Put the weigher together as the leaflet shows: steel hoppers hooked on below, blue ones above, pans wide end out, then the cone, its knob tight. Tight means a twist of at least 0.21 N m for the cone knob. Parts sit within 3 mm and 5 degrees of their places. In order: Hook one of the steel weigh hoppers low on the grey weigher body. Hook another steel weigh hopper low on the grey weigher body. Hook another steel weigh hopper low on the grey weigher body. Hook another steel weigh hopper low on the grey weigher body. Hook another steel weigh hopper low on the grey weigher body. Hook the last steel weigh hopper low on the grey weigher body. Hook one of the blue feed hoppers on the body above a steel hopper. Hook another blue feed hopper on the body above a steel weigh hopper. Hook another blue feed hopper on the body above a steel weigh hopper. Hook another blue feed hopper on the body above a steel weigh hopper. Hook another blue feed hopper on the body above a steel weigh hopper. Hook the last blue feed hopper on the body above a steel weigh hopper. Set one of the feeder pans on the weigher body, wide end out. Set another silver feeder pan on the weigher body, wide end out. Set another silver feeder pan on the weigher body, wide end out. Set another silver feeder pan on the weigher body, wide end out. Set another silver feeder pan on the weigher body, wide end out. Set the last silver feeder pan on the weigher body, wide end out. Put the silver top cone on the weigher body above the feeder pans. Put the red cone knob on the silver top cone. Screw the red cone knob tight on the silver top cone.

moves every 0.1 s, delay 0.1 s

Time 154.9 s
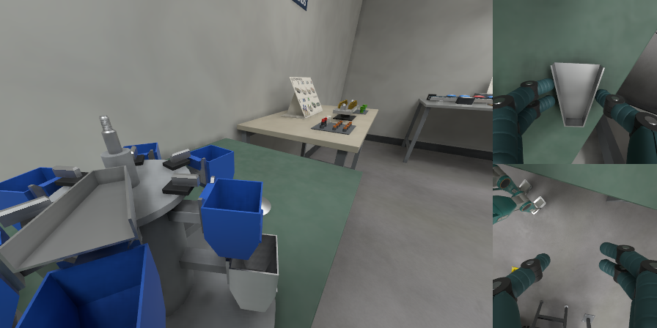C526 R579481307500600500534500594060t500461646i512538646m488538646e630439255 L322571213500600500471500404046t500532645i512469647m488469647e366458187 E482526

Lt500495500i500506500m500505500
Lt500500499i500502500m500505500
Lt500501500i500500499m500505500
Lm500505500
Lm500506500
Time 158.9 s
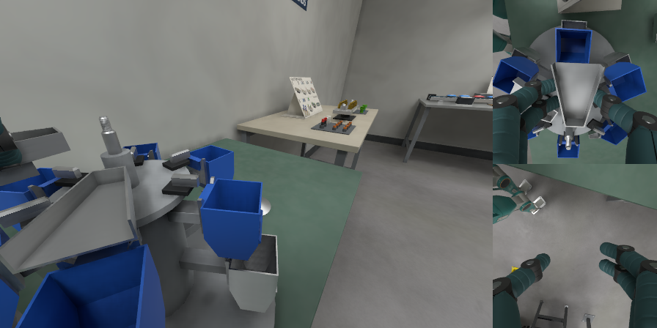C526 R579482307500600500534500594060t500461646i512538646m488538646e630439255 L453511280500600501420499560037t500529645i512473646m488477646e388438244 E482526

L502503500500501500500
L500500500
hold
hold
L499502500499500500500
L498505499497500499500
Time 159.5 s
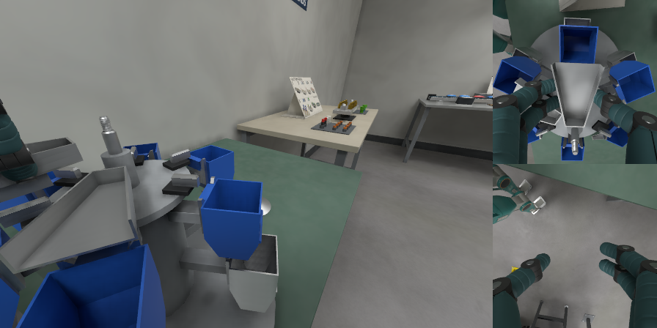C526 R579482307500600500534500594060t500461646i512538646m488538646e630439255 L453512280500600501420499561037t500529645i512472646m488477646e389439245 E482526

L498506499
L499506500
L500506501
L500507500
L500508500
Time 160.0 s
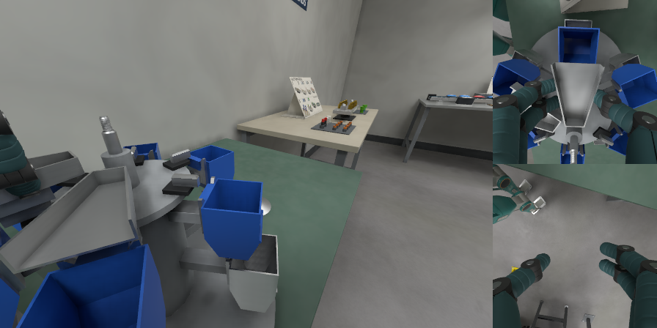C526 R579482307500600500534500594060t500461646i512538646m488538646e630439255 L453515280500600499420501561037t500529645i512473646m488477646e388441245 E482526

L500508500
L500505500
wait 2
Lt500492498i500507498m500506498
Lt500499500i500500501m500500501
Lt500501500i500498500m500498500
Lt500502500i500497500m500497500
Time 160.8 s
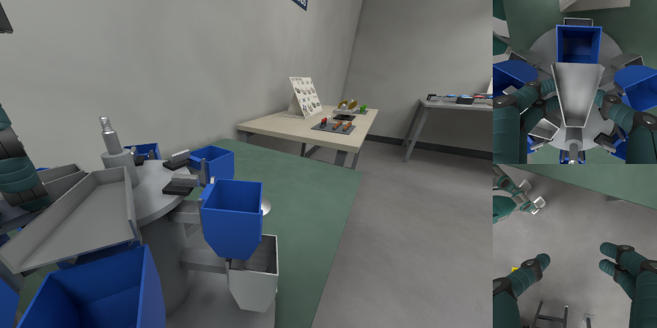C526 R579482307500600500534500594060t500461646i512538646m488538646e630439255 L453518280500600499420501561040t500530645i512471647m488476647e388442246 E482526

Lt500503500i500497500m500496500
Lt500508500i500493500m500489500
Lt500509500i500493500m500488500
L500497500t500503501i500497500m500494500
L500486500t500505501i500494500m500492500
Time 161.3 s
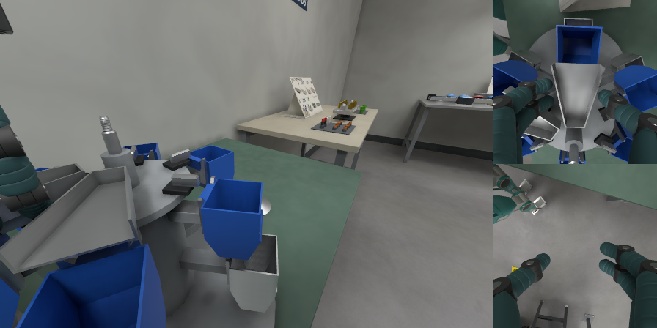C526 R579482307500600500534500594060t500461646i512538646m488538646e630439255 L453518279500600499420501561057t500539645i512464647m488464647e388442246 E482526

L498475501
L488472502t500503500
L476476503e490489480
L463486505500498501500
L453497507500497501500
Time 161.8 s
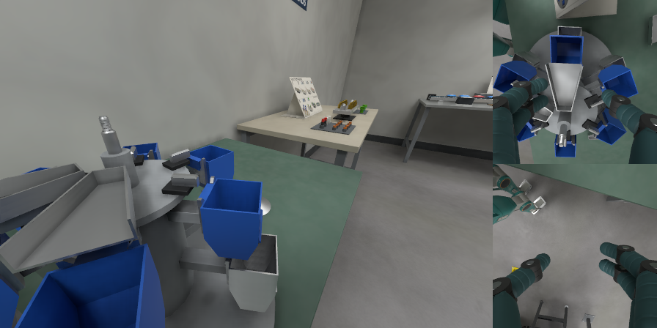C526 R579481307500600500534500594060t500461646i512538646m488538646e630439255 L443506281500600499420501560065t500542646i512460647m488459647e384437237 E482526

L447507507500496500500
L444515506500495500500
L443521505500494501500
L445525504500494501500
L445528504500493501500e490511482
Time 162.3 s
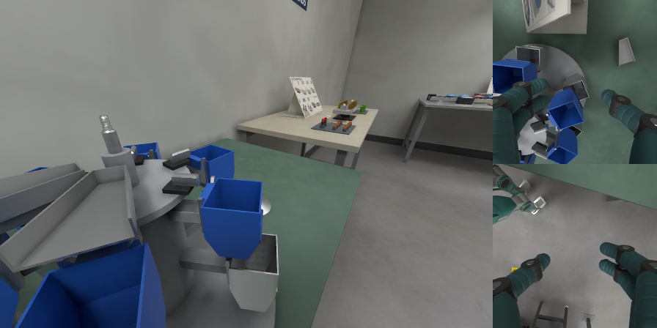C526 R579481307500600500534500594060t500461646i512538646m488538646e630439255 L413514284500600499414501552065t500542646i512460647m488459647e374444223 E482526

L445530502500493501500e492510484
L445530501501493501500e492511484
L446530499501493501500e493512487
L446529498500493501500e494513490
L447528497500493501500e496511494
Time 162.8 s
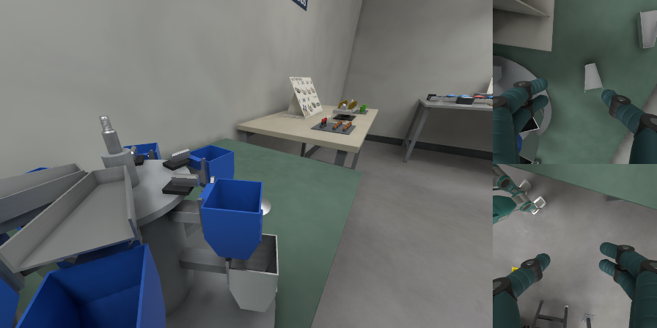C526 R579481307500600500534500594060t500461646i512538646m488538646e630439255 L383531285500600499408501540065t500542646i512460647m488459647e370451215 E482526

L450527496501493501500
L452526496501494501500
L455525496500495501500
L458524496500495500500
L463522496501496500500
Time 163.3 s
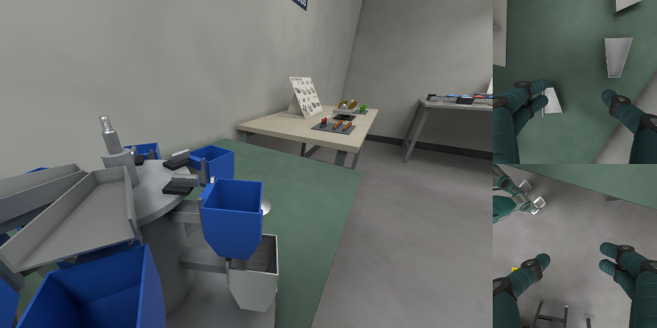C526 R579481307500600500534500594060t500461646i512538646m488538646e630439255 L357545283501600499404501529065t500542646i512460647m488459647e368458216 E482526

L466520496501497501500
L468519496500497501500
L472519497500497501500
L477519498
L483518499500499501500
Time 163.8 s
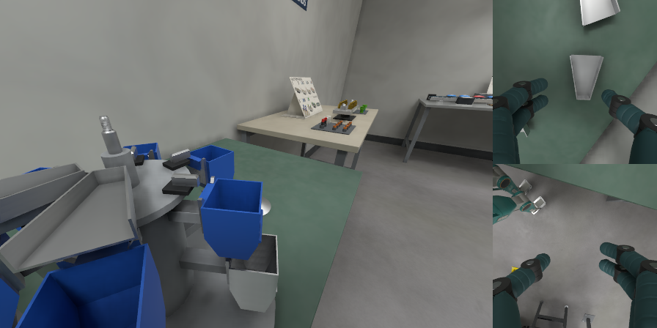C526 R579481307500600500534500594060t500461646i512538646m488538646e630439255 L341556282500600500403500524065t500542646i512460647m488459647e369467220 E482526

L491511499
hold
L500500500
hold
L500502500t500496500i500504500m500504500
L501512502t500495500i500505500m500505500
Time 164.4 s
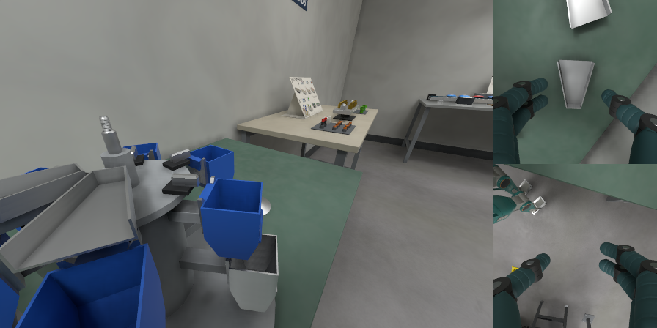C526 R579481307500600500534500594060t500461646i512538646m488538646e630439255 L338559281500600500403500523065t500542646i512460647m488459647e369469221 E482526

L501523503t500495500i500505500m500505500
L501527503501500499500t500495500i500505500m500505500
L500523502t500495500i500505500m500505500
L500514500t500495500i500505500m500505500
Lt500495500i500505500m500505500
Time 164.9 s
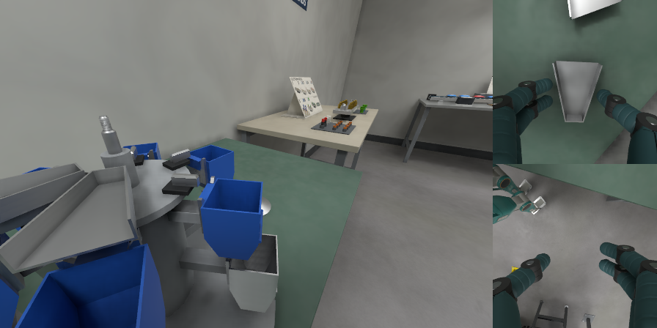C526 R579481307500600500534500594060t500461646i512538646m488538646e630439255 L339570283501600500403501523050t500534646i512467647m488466647e371477225 E482526

Lt500495500i500505500m500505500
Lt500495500i500505500m500506500
Lt500499500i500505500m500506500
Li500500499m500506500
Lm500506500
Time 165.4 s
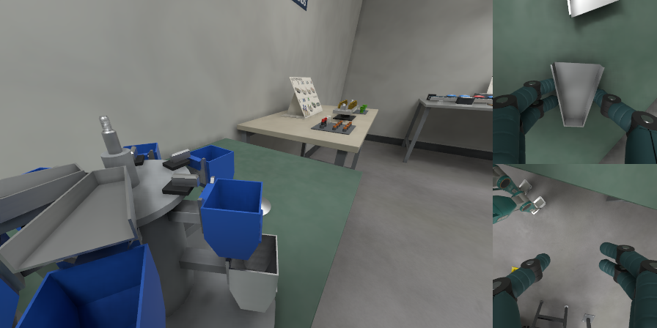C526 R579481307500600500534500594060t500461646i512538646m488538646e630439255 L339571283500600500403500523041t500530646i512471647m488474647e371477225 E482526

Li500501500m500501500
Lt500492498i500507499m500505498
Lt500485496i500512498m500510497
L500498500t500480494i500515497m500514496
L501487501i500514496m500513496
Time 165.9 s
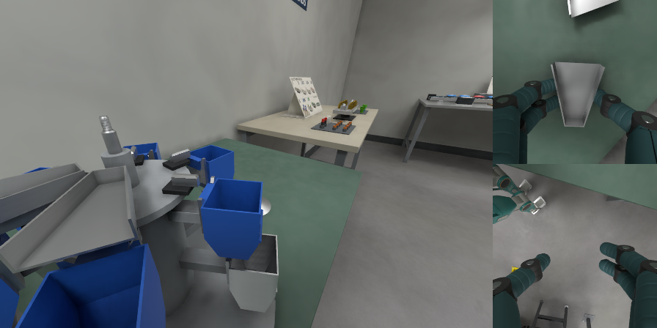C526 R579481307500600500534500594060t500461646i512538646m488538646e630439255 L339570283501600500403500523037t500529645i512472647m488476647e371477225 E482526

L503475502500502500500i500515496m500514496
L509468503500508500500
L518465506500513500500
L527465509499517500500e499473494
L534467512499521500500
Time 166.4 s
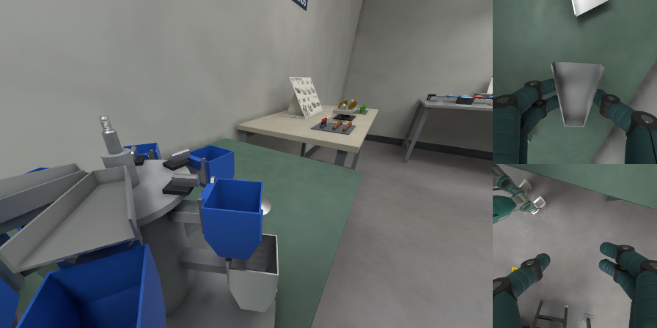C526 R579481307500600500534500594060t500461646i512538646m488538646e630439255 L347554285500600500409500540037t500529645i512472647m488477647e369465221 E482526

L541469514500525500500
L548470517500529499500
L550472517499532500500
L553473518499535500500
L552474518500536499500
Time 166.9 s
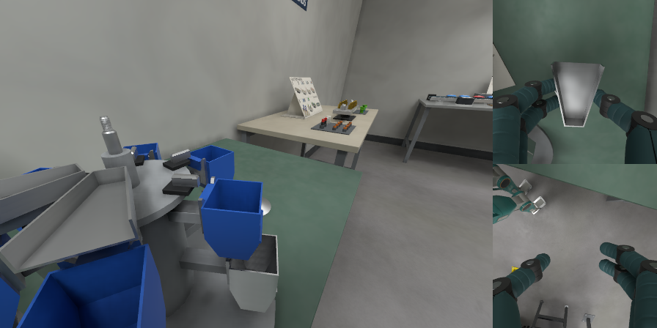C526 R579482307500600500534500594060t500461646i512538646m488538646e630439255 L372538293499600500445499584037t500529645i512472647m488477647e371456222 E482526

L553473518500537499500
L553472517500538500500e510488520
L552471516500538500500e512487521
L552471516499538500500e514489523
L552471515500537500500e516490525
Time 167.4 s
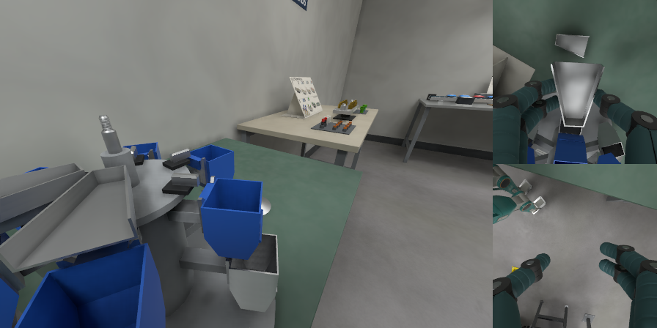C526 R579481307500600500534500594060t500461646i512538646m488538646e630439255 L401522302499600501515499599037t500529645i512472647m488477647e376450232 E482526

L552474514500535499500e517491525
L550475512500533500500
L549479511500531500500
L547483509500527499500
L544487508500523499500
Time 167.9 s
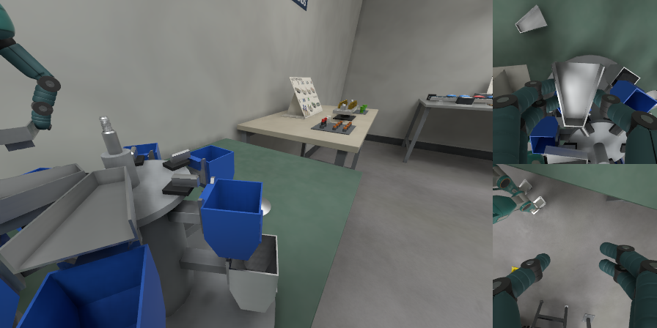C526 R579482307500600500534500594060t500461646i512538646m488538646e630439255 L428510308500600501569499572037t500529645i512472647m488477647e386446246 E482526

L543490507500521500500
L540494505500519500500
L537497504500516500500
L532501504500513500500
L528504504500510499500e517499514
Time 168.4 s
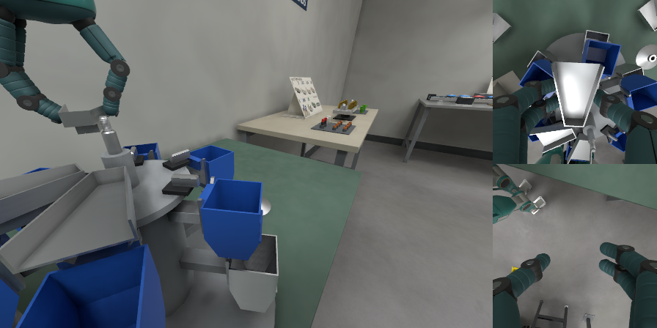C526 R579482307500600500534500594060t500461646i512538646m488538646e630439255 L449507311500600501589500545037t500529645i512472647m488477647e397446256 E482526

L522509502500507499500e513501510
L514513501501504500500
L507509501501502500500
hold
hold
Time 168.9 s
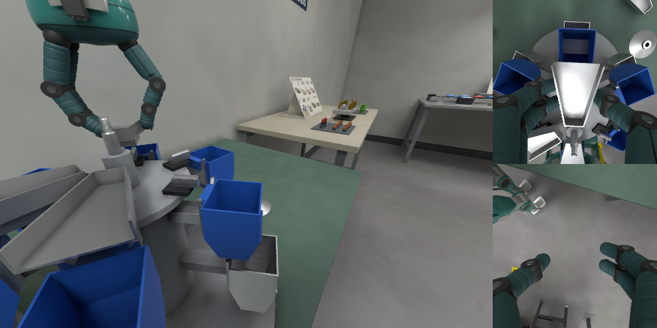C526 R579482307500600500534500594060t500461646i512538646m488538646e630439255 L456512312501600502592499538037t500529645i512472647m488477647e402448260 E482526

hold
L501501499499499500500
L501504499498498500500
L500506500
L500506500
L500506500
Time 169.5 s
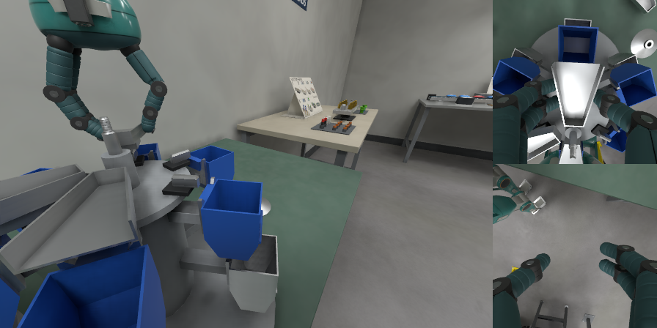C526 R579482307500600500534500594060t500461646i512538646m488538646e630439255 L456514312501600500592500540037t500529645i512472647m488477647e402449260 E482526

L500507500
L500508500
L500508500
L500505500
hold
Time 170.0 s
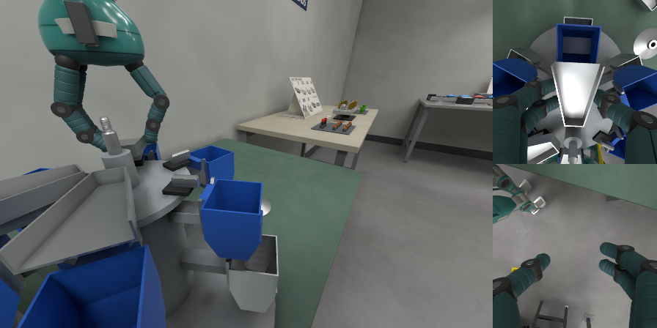C526 R579482307500600500534500594060t500461646i512538646m488538646e630439255 L457518312501600500592500540037t500528645i512472647m488477647e402451261 E482526

hold
Lt500486496i500512497m500510497
L500500500t500495499i500504499m500503499
Lt500501500i500499500m500499500
Lt500502500i500498500m500498500
Lt500503500i500497500m500497500
Lt500504500i500496500m500496500
Lt500510500i500491500m500488500
L500498500t500502500i500498500m500494500
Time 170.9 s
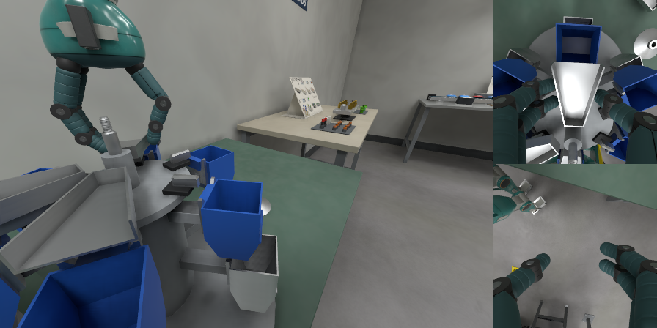C526 R579482307500600500534500594060t500461646i512538646m488538646e630439255 L457518312501600500592500540046t500533646i512468647m488472647e402451261 E482526

L500488500t500507500i500492500m500489500
L498476500
L489472499500501500500
L477476499500503500500
L464486499500505500500
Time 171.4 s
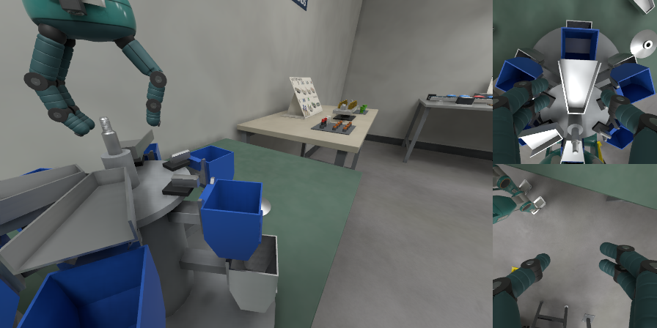C526 R579482307500600500534500594060t500461646i512538646m488538646e630439255 L453508311501600500592499539064t500541646i512460647m488460647e399446258 E482526

L455497497500507500500
L449507496500509501500
L445515496500510501500
L444521495500511501500
L445525494500512500500e478511477
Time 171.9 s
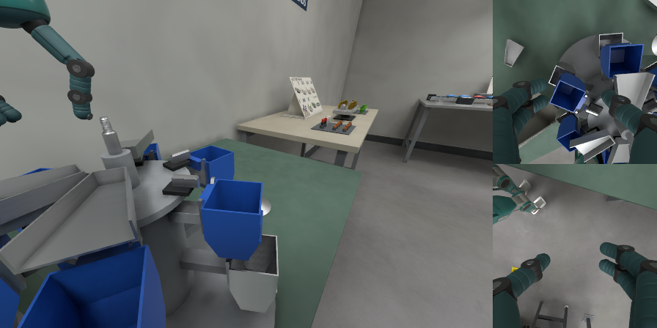C526 R579482307500600500534500594060t500461646i512538646m488538646e630439255 L427511310500600500597500524065t500542646i512459647m488460647e385450245 E482526

L448529493500513500500
L451533492500513501500
L456536491500512501500
L461537490500511501500
L467538489500510501500
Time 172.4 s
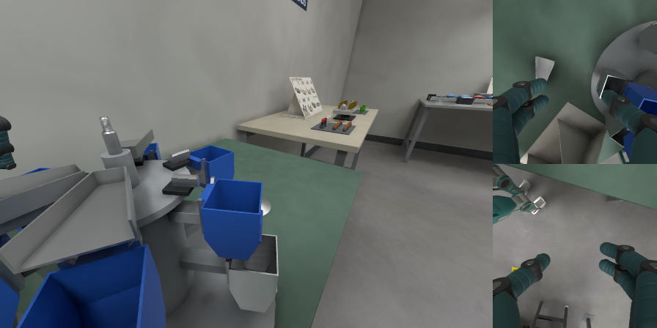C526 R579482307500600500534500594060t500461646i512538646m488538646e630439255 L400528306500600500600500501065t500542646i512459647m488460647e376458235 E482526

L472537490500509500500
L475535490500508500500
L478533491500507501500
L481531492500506501500
L484529493500505500500
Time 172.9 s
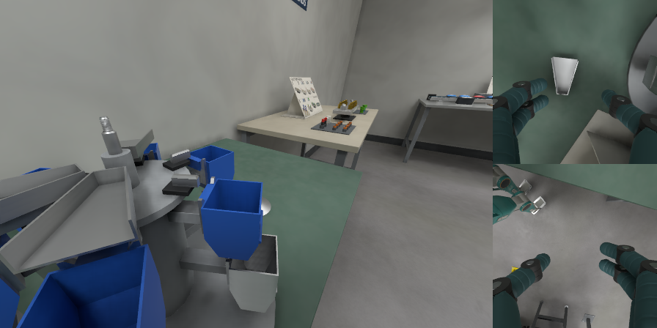C526 R579482307500600500534500594060t500461646i512538646m488538646e630439255 L386547301500600500599500485065t500542646i512459647m488460647e373467231 E482526

L488527495500503500500e499510499
L492525496501502500500e500508501
L495515498
L498504499
L500501500
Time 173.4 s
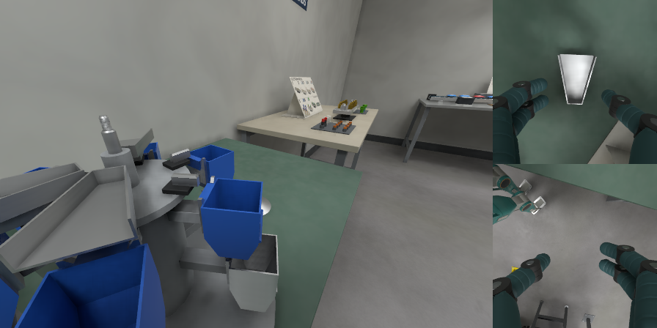C526 R579481307500600500534500594060t500461646i512538646m488538646e630439255 L381559299500600501598500481065t500542646i512459647m488460647e373470230 E482526

hold
L500501500t500497500i500503500m500503500
L502510502499500500500t500495500i500505500m500505500
L503521503t500495500
L503526503499499500500t500495500i500505500m500505500
